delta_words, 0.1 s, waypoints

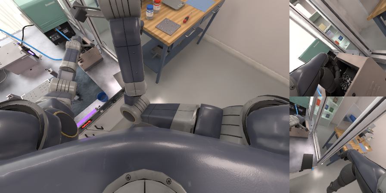R -59 299 334, 0 100 0, -2 0 100, 96, tips 15 -12 123, 21 106 124, 4 106 125, -13 107 122, -28 104 102. L -492 578 648, -27 90 34, 26 40 -88, 0, tips 17 -38 107, 19 -51 108, 7 -44 65, -10 -42 58, -22 -41 52. Camera 702, 0 93 36, 100 0 0

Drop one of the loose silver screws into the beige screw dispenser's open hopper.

R right 0 L left 1 down 6 tipaway 0 open 1t501497499i501503498m500501502r500500501l501501502
